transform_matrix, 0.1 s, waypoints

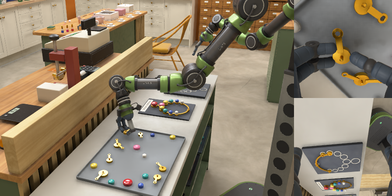R 700 -229 993, -14 22 -97, -84 -54 0, 126, tips 0 -75 146, 12 74 147, -12 74 147. L 369 651 847, 0 0 -100, -99 10 0, 18, tips 0 18 129, 12 -17 131, -12 -18 130. Base. Camera -712 1380 1608, 72 -57 -41, -62 -79 0
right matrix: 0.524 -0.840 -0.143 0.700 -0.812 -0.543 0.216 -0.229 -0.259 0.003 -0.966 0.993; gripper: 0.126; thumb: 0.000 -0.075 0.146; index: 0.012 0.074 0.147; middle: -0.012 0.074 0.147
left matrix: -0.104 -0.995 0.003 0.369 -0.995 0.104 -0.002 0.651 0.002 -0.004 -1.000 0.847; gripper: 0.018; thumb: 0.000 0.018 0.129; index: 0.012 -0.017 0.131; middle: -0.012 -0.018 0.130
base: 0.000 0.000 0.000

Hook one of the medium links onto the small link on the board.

right matrix: 0.524 -0.840 -0.143 0.700 -0.811 -0.543 0.217 -0.230 -0.260 0.002 -0.966 0.993
left matrix: -0.097 -0.995 0.001 0.370 -0.995 0.097 0.000 0.651 0.000 -0.001 -1.000 0.849; gripper: 0.004; thumb: 0.000 0.015 0.127; index: 0.012 -0.015 0.129; middle: -0.012 -0.016 0.129
